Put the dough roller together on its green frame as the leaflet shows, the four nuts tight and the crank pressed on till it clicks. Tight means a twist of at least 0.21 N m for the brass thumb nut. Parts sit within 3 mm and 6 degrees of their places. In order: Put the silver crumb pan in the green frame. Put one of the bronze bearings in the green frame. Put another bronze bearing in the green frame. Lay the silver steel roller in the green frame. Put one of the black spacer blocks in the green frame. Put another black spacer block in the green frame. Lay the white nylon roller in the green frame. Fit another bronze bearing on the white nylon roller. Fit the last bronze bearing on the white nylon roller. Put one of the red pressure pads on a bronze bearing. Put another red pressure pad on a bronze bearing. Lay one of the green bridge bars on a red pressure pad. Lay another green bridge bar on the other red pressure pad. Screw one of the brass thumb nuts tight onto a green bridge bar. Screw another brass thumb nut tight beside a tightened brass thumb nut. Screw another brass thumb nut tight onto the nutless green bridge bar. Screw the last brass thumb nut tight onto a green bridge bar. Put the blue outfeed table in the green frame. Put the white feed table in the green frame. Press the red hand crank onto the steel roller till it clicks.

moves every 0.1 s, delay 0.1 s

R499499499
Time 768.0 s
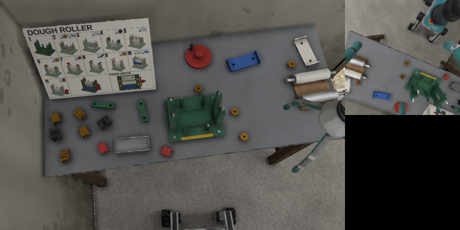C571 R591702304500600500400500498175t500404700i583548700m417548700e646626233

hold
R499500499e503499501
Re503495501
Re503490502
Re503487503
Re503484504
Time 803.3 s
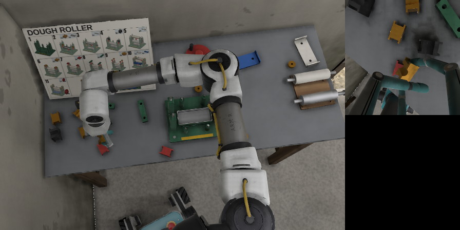C571 R438779323477597492591525533049t500546664i521511699m480510699e541695345

R526499505489480523500
R526500507488480522500
R526501508487480522500
R527502510485479521500
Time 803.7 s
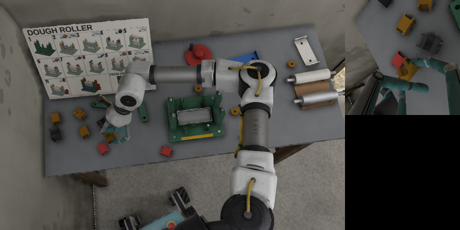C571 R446779324457585471571552547049t500546664i521512699m480510699e564704340

R528504510484479520500
R528510510483479519500
R527516509483480518500
R518520505486485514500
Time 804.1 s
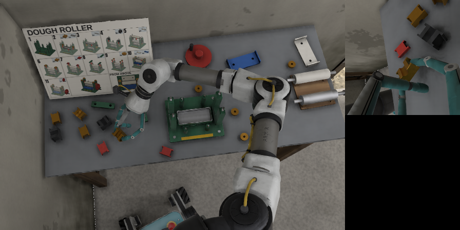C571 R455781326451566444545575549049t500546664i521512699m480511699e572716333

R509520502491490509500
R503514499
R500506498499498502500
hold
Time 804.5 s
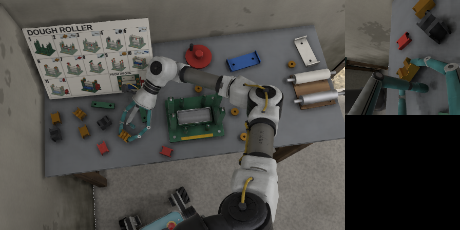C571 R457786326451557434534582546049t500546664i521512699m480511699e569722332

R500499498
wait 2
R500500499
R500503499
R499505499
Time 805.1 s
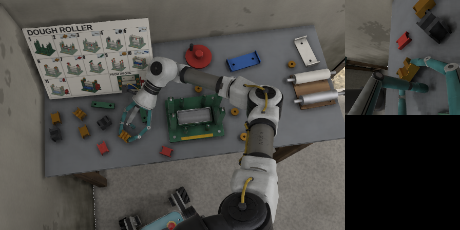C571 R458786326451557435534582546049t500546664i521512699m480511699e569722332

R499506499
R499504499
hold
hold
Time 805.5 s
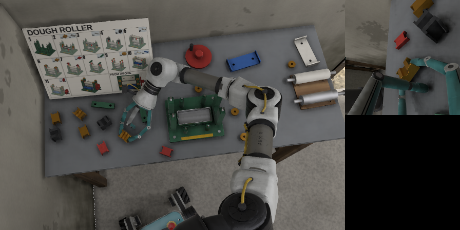C571 R457788327450558435534582546049t500546664i521512699m480511699e568722331

R500502496
hold
hold
Ri515508500m486508500
hold
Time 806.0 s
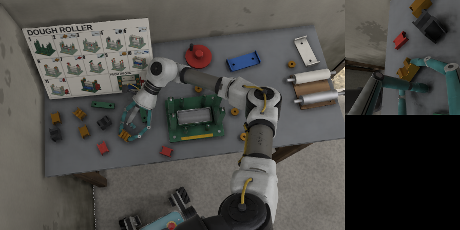C571 R457788327450558435534582547052t500546664i522514699m479512699e568722331

Ri516508501m485507500
Ri511506500m489506500
Ri503502500m497502500
Ri499500500
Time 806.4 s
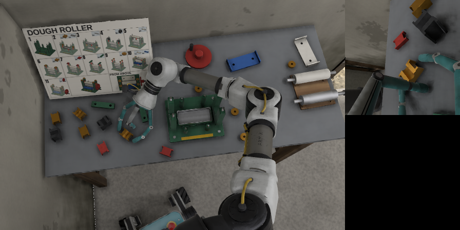C571 R457788327450558435534582547077t500546664i540523699m463521699e568723331

Rm502499501
Ri498499500
hold
Rm501500500
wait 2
R502492497
R503483498500499499500
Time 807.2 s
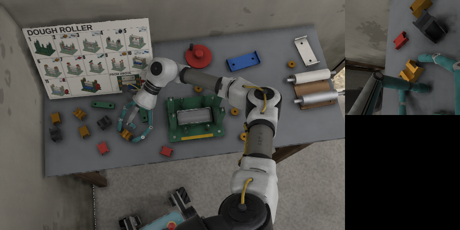C571 R457788327450558435534582546073t500546664i537521700m465520700e568722331

R502477499506499495500
R500476499513500490500e506469511
R498480495520500485500
R496483494524500482500
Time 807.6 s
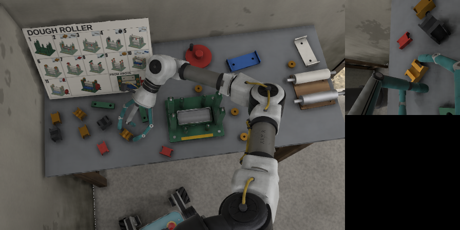C571 R458782327455566440539575553073t500546664i537521700m465520700e570714335

R495485492527500480500
R494487492528500479500
R493488491529500479500
R492489490528500479500
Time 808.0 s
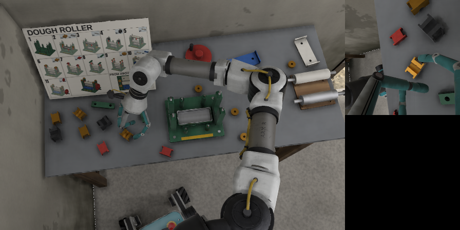C571 R458779326473590465553544572073t500546664i537521700m465520700e562700341

R491490489528500479500
R491491489526500481500
R493494492518500487500
R497496495510500493500
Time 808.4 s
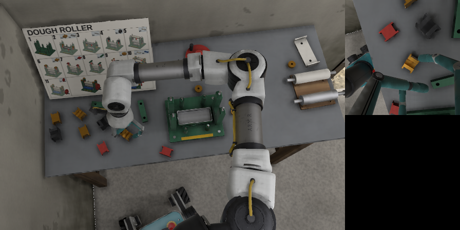C571 R457776325496600495559507580073t500546664i537521700m465520700e544690345

hold
R501499499
hold
hold
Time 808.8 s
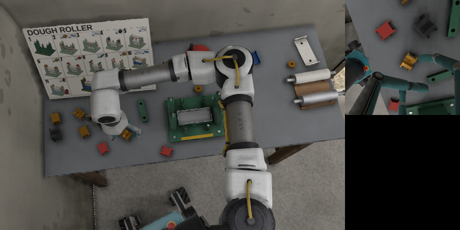C571 R457776325500600500560500580073t500546664i537521700m465520700e542689345

Rt500483515
hold
Rt500482515
Rt500481513
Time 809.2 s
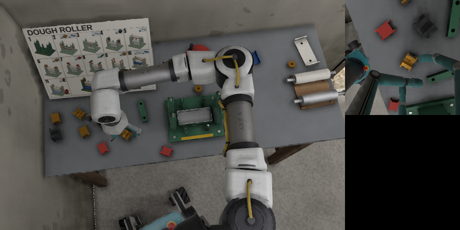C571 R457776325500600500559500580063t500530678i537521700m465520700e542689345

Rt500480512
Rt500479511
Rt500479509
Rt500481507
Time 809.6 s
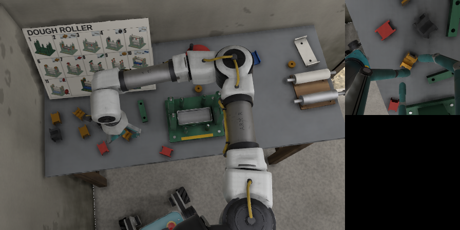C571 R457776325500600500559500580046t500505693i537521700m465520700e542689345

Rt500483504
Rt500485502
Rt500485501
Rt500485501
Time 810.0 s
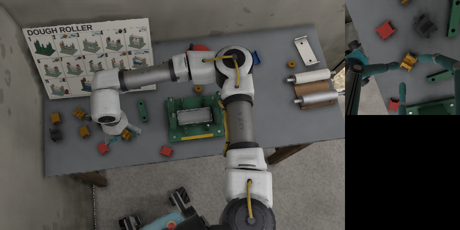C571 R457776325500600500559500580054t500482699i537521700m465520700e542689345

Rt500485501
Rt500485500
R502501502
R506505509500501500500
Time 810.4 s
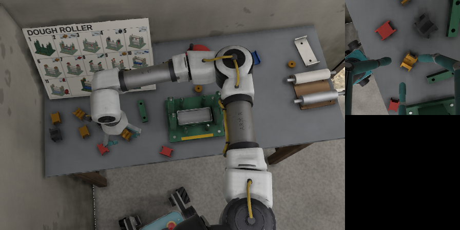C571 R457776325500600500559500580068t500463700i537521700m465520700e542689345

R510510513
R510512514
R508510510500501500500
R504506506
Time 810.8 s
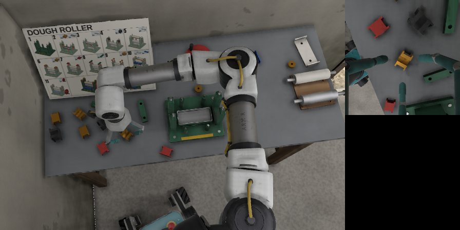C571 R460779329500600500560500580069t500460699i537521700m465520700e546691345

hold
hold
hold
Ri490494500m510494500
Ri486492500m512493500
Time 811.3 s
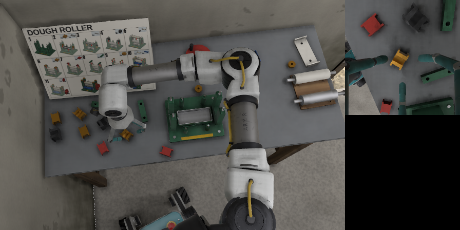C571 R460780331500600500561500579069t500460699i537521700m465520700e546691345

hold
hold
hold
hold
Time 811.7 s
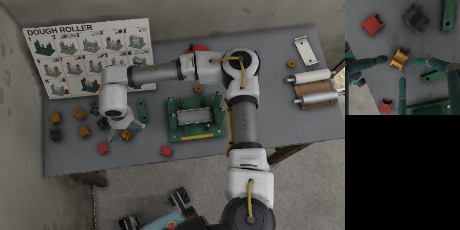C571 R460780331500600500561500579050t500460699i523513700m477513700e546691345

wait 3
R500509499e501501500
R500519499
R500525500
R499523499
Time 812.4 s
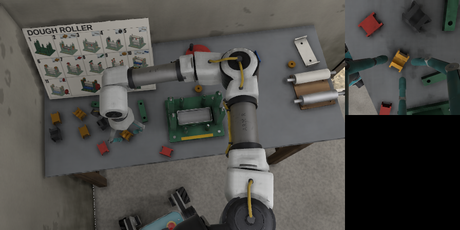C571 R461786331500600500561500579050t500460699i523513700m477513700e546693345

R499519499
R499515499
R499509499
hold
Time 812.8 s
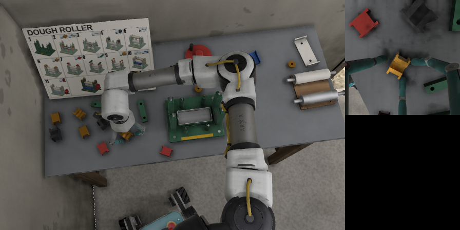C571 R460791331500600500561500579050t500460699i523513700m477513700e545696344

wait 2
R500498499
R500497499
hold
R500497498
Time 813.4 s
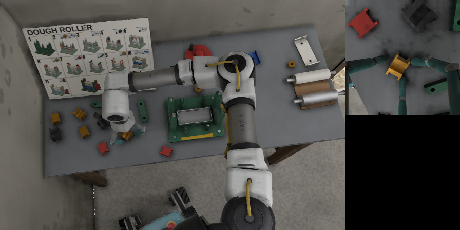C571 R460791331500600500561500579050t500460699i523513700m477513700e545696344

hold
hold
hold
Rt500513500i490494500m510494500
Rt500514500
